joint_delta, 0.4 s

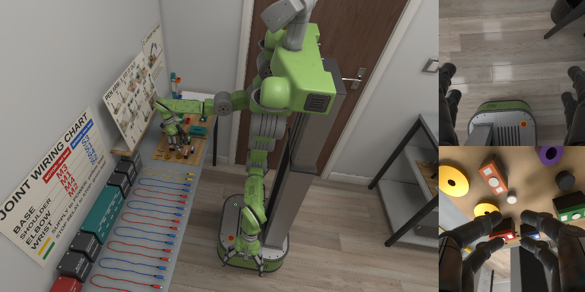R joints -9 12 49 32 133 145 -117, 492 -91 48, -35 13 -93, -34 -94 0, 20, tips 18 -18 147, 18 18 147, -18 18 147, -18 -18 147. L joints 90 -27 9 126 148 105 -128, 88 490 22, 3 34 -94, 100 -9 0, 126, tips 18 74 147, 18 -74 147, -18 -74 147, -18 74 147. Torso joints 707. Base. Camera 157 902 1082, 8 -70 -71, -99 -16 4

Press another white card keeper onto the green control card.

R501512456515528463525501t500500500i500500500m500500500r500500500 L499500500500499500501500 B500500500
